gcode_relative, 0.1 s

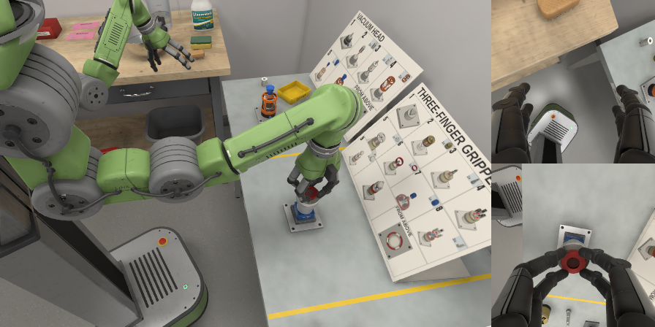R 500 -355 126, 0 0 -100, 98 -22 0, 17, tips 19 -17 146, 18 16 145, -18 17 145, -18 -15 145. L 457 353 138, 35 -3 -94, 59 -77 25, 126, tips 18 74 147, 18 -74 147, -18 -74 147, -18 74 147. Base. Camera 152 -595 690, 36 54 -76, 83 -56 0

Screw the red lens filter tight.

T1 G91 G1 X0.4 Y-0.1 Z-0.2 A-0.2 B-0.4 C0.6 S2.2
T1 M100 (thumb) 0.0 -5.0 1.0
T1 M100 (index) -1.0 6.0 2.0
T1 M100 (middle) -1.0 6.0 2.0
T1 M100 (ring) -1.0 -5.0 2.0
